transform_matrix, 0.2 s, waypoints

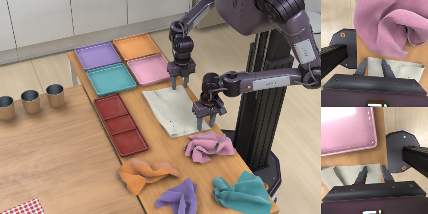R 243 -123 13, 2 0 -100, -100 9 -2, 42. L 260 139 13, 2 0 -100, 100 -2 2, 42. Base. Camera 1023 1300 1339, -33 -67 -67, -91 42 3
right matrix: -0.090 -0.996 0.024 0.243 -0.996 0.090 -0.001 -0.123 -0.001 -0.024 -1.000 0.013; gripper: 0.042
left matrix: 0.018 1.000 0.022 0.260 1.000 -0.018 0.002 0.139 0.003 0.022 -1.000 0.013; gripper: 0.042
base: 0.000 0.000 0.000

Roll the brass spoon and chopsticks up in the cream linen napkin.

right matrix: -0.089 -0.996 0.020 0.245 -0.996 0.089 0.000 -0.123 -0.002 -0.020 -1.000 0.010; gripper: 0.033
left matrix: 0.021 0.999 0.034 0.262 1.000 -0.021 0.002 0.139 0.003 0.034 -0.999 0.010; gripper: 0.033
base: 0.000 0.000 0.001
